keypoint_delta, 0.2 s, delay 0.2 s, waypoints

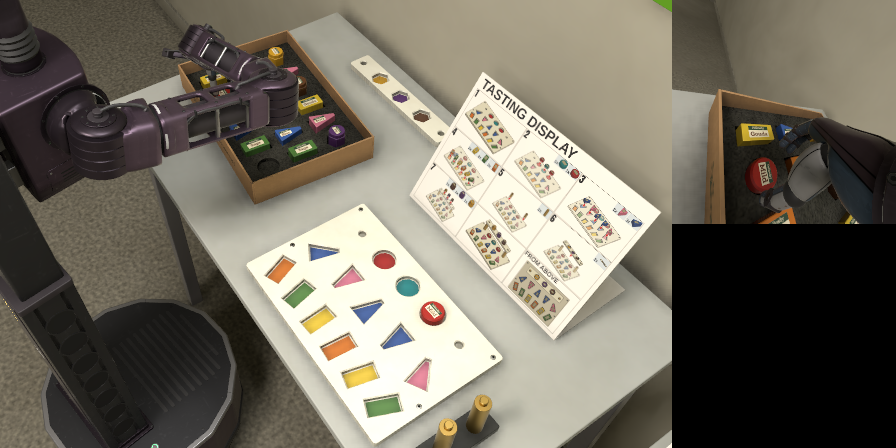R -258 1046 1246, 0 100 0, 29 0 96, 57, tips 12 4 104, 20 73 105, 5 73 106, -8 34 55, -18 33 50. Base. Camera 1119, 0 78 62, 100 0 0

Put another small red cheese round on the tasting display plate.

R499511501502500502499501494t501504500i500499500m500498499l500500500 B500500500
